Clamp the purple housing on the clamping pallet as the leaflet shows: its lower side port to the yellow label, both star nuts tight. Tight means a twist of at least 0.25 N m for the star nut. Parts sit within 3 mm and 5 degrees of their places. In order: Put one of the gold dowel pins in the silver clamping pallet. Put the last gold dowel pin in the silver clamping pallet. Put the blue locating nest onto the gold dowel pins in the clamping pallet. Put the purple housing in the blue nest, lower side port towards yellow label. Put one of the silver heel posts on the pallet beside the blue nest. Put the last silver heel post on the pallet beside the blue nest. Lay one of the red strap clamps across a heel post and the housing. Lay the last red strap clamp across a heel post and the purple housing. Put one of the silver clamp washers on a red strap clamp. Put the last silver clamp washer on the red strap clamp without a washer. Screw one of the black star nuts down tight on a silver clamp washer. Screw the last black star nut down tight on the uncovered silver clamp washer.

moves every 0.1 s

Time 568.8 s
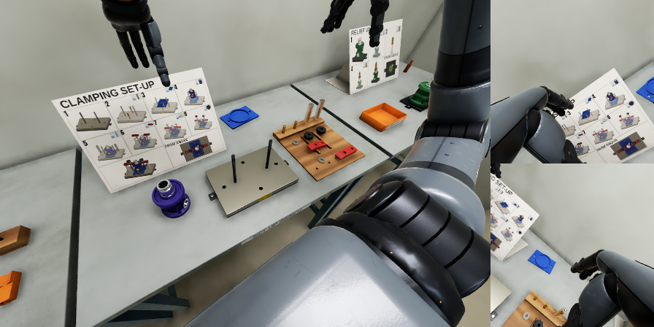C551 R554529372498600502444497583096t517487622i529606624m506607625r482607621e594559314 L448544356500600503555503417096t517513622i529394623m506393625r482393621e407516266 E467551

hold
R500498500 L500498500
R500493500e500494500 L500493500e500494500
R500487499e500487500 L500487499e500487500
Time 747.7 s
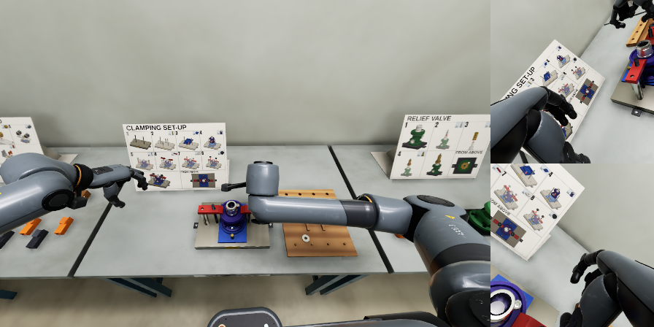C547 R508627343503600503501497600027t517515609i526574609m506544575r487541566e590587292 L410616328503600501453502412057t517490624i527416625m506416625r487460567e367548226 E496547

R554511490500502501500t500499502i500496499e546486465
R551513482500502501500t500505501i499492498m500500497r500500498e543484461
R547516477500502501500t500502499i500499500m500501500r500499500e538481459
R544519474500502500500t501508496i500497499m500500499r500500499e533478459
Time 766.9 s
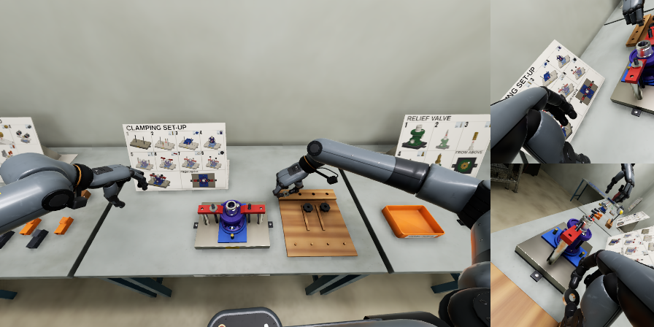C547 R531643349495600496400495492010t517527608i525564609m506544567r487542560e605568287 L410616328503600501453502412057t517490624i527416625m506416625r487460567e367548226 E496547

R478482501498532503500i500495498m500500499r500500499e511482492
R481486499498532503500t501504498m500500498r500500498e511485490
R482487497499532502500t501505498i500494497m500501498e510489489
R482489494500531503500m500501498r500501498e510500485
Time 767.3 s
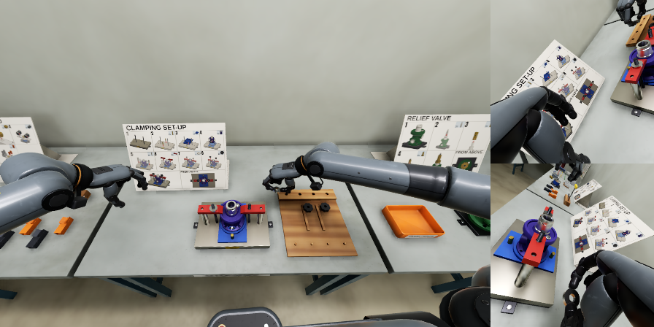C547 R523636349490599497409492540010t517527608i525563609m506545565r487542558e610562283 L410616328503600501453502412057t517490624i527416625m506416625r487460567e367548226 E496547

R482489490500530503500e509516480
R482489487500530503500m500500499e506527479
R482489485501531503500m500500499r500500499
R481489482501532503500t501506498i499493498
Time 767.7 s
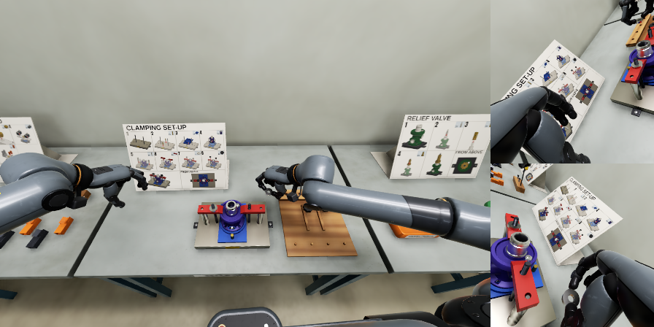C547 R516631344486599502436489576010t517527608i525563609m506545564r486543557e612571275 L410616328503600501453502412057t517490624i527416625m506416625r487460567e367548226 E496547

R479488479501533503500
R476488477502531503500
R472489475502528502500
R473493477501522501500
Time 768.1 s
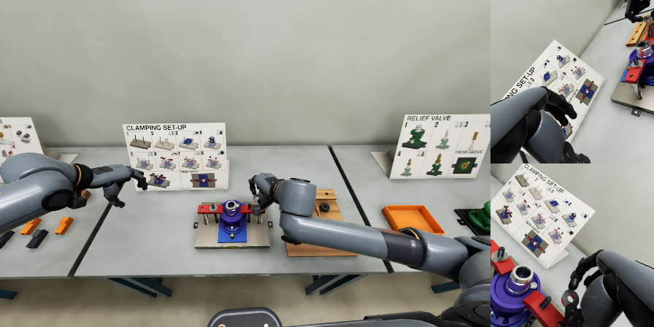C547 R505626334483598511476485596010t517527608i525562610m506545564r486543556e604591271 L410616328503600501453502412057t517490624i527416625m506416625r487460567e367548227 E496547

R479501485501514500500
R486505493501508500500
R494504497
Rt502505498i500496498
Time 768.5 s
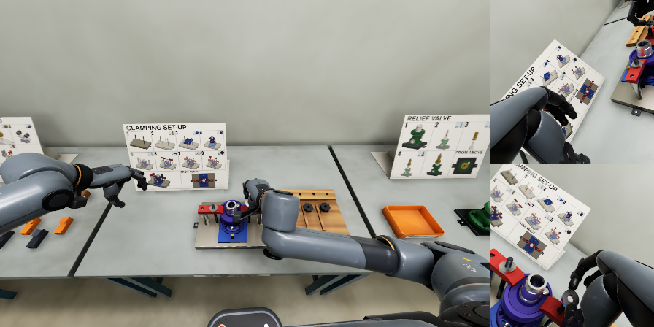C547 R501627331485598514486484598010t517527608i525562610m506545564r486543556e596599273 L410616328503600501453502412057t517490624i527416625m506416625r487460567e367548226 E496547

Rt502503498i500497498m500500501r500500501
Rm500499502r500499502
Rm500499503r500499503
Rt500502499
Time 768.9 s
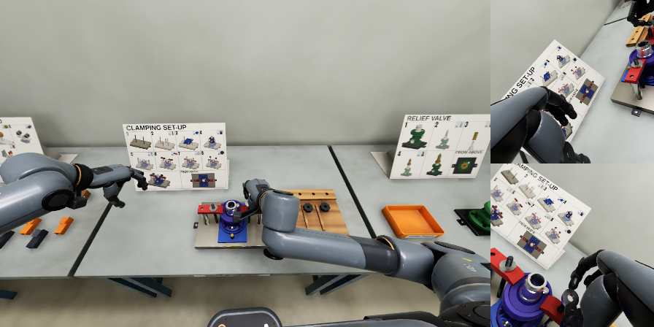C547 R501627331485598514486484598009t518528608i525563610m506544566r487542559e596599273 L410616328503600501453502412057t517490624i527416625m506416625r487460567e367548226 E496547

R501503500500500498500
R502505500501501497500
R501506500
R500506500
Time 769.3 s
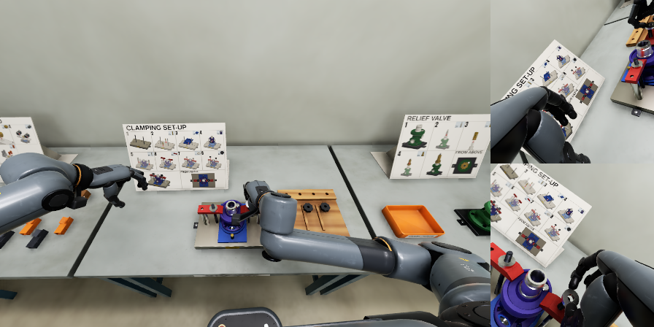C547 R501629331487598515486484598009t517527608i525563609m506544567r487542559e595600273 L410616328503600501453502412057t517490624i527416625m506416625r487460567e367548226 E496547

R500504501
R500503501
R500503501
R500502501
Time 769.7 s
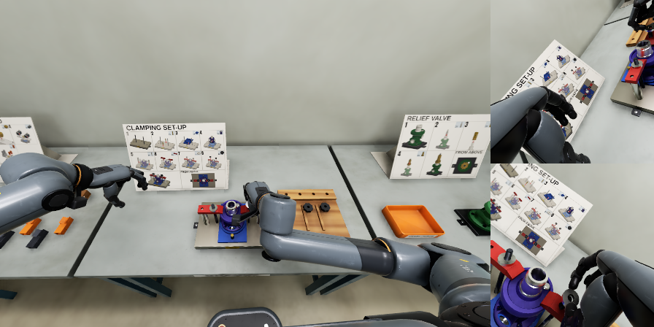C547 R501631331487598515486484598009t517527608i525563609m506544567r487542559e595600272 L410616328503600501453502412057t517490624i527416625m506416625r487460567e367548226 E496547

R500501502
hold
R499501501e500497504
R499501502498500500500e500497505
